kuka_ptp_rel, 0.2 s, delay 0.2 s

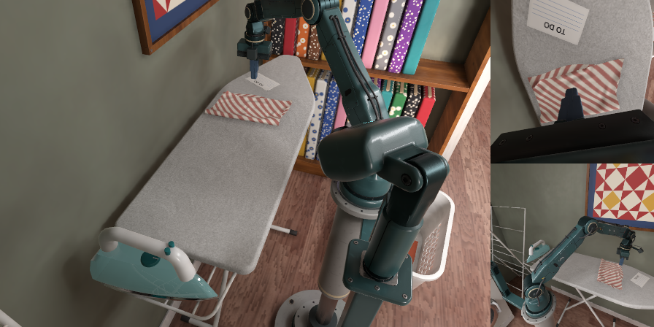R joints 40 44 70 1 66 45, 436 -372 986, 0 0 -100, -100 -6 0, 0. Camera 81 728 1599, 25 -70 -67, -94 -33 0

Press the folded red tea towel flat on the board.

PTP_REL {A1 -0.93, A2 1.57, A3 -1.44, A4 -0.04, A5 -0.17, A6 -5.14}
